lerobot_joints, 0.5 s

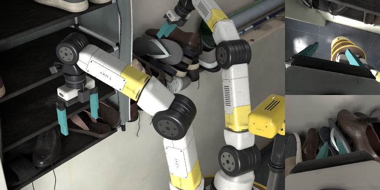R joints 12 16 -11 57 16 78 -19, 659 -348 288, 53 15 -84, -3 -98 -20, 34. L joints 3 -4 -15 69 -11 112 -23, 373 355 320, 0 0 -100, 0 -100 0, 110. Camera -590 1046 1189, 59 -59 -55, -71 -70 0
{"right_j1.pos": 11.8, "right_j2.pos": 16.0, "right_j3.pos": -11.4, "right_j4.pos": 56.9, "right_j5.pos": 15.9, "right_j6.pos": 78.0, "right_j7.pos": -18.7, "right_grip.pos": 31, "left_j1.pos": 3.4, "left_j2.pos": -4.3, "left_j3.pos": -15.3, "left_j4.pos": 69.3, "left_j5.pos": -10.5, "left_j6.pos": 111.5, "left_j7.pos": -22.9, "left_grip.pos": 100}

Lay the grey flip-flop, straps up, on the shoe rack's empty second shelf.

{"right_j1.pos": 11.0, "right_j2.pos": 17.3, "right_j3.pos": -10.9, "right_j4.pos": 62.7, "right_j5.pos": 15.8, "right_j6.pos": 70.9, "right_j7.pos": -19.4, "right_grip.pos": 31, "left_j1.pos": 3.4, "left_j2.pos": -4.3, "left_j3.pos": -15.3, "left_j4.pos": 69.3, "left_j5.pos": -10.5, "left_j6.pos": 111.5, "left_j7.pos": -22.9, "left_grip.pos": 100}
